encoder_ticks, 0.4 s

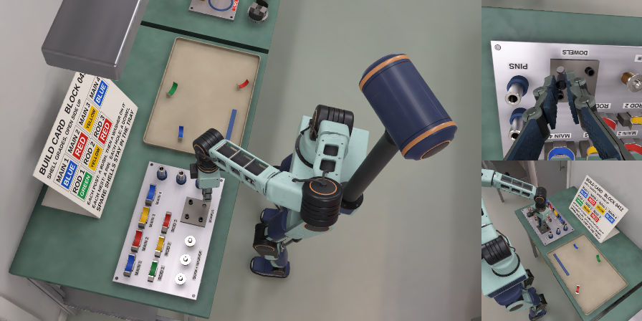R joints -91 59 -82 130 -106 -71 128, 336 202 111, -5 11 -99, -32 94 12, 13. Torso joints 430. Base. Camera 256 789 1641, 0 -43 -90, -97 -21 10
1010,2723,1115,3522,842,1240,3501,13,430,0,0,2048

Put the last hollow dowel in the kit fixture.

1048,2761,1196,3521,921,1272,3466,0,431,0,0,2048
